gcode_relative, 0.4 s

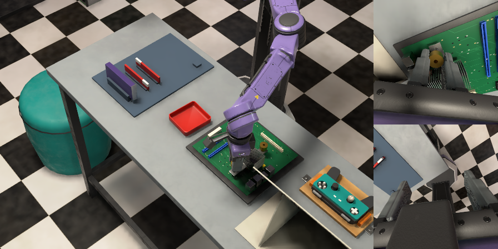R 544 -40 333, 0 0 -100, 0 -100 0, 94. L 358 772 88, 0 0 -100, -12 -99 0, 24. Base. Camera 733 1596 1325, -17 -62 -76, -96 27 0

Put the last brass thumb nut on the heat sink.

T2 G91 G1 X-0.2 Y-0.3 Z-12.3 A0.0 B0.0 C0.0 S17.8
